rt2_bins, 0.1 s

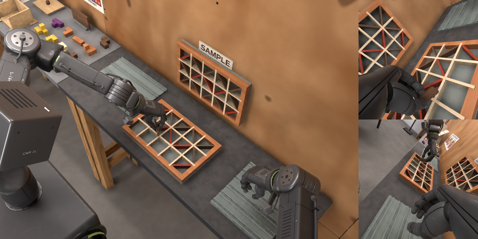R 500 -253 131, 0 0 -100, 17 99 0, 14, tips 13 26 104, 20 53 105, 5 53 105, -9 33 55, -17 33 50. L 499 131 69, 0 -5 -100, -88 47 -2, 1, tips 12 -33 105, 21 -46 105, 6 -47 105, -8 -35 47, -18 -35 43. Base. Camera 41 -435 995, 45 45 -78, 71 -70 0

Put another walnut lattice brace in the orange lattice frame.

0 128 128 128 128 128 128 210 128 128 128 128 128 128 128 128 128 128 128 128 128 128 128 124 113 126 127 128 117 255 128 128 128 128 128 128 128 128 128 128 128 128 128 128 128 128 128 128
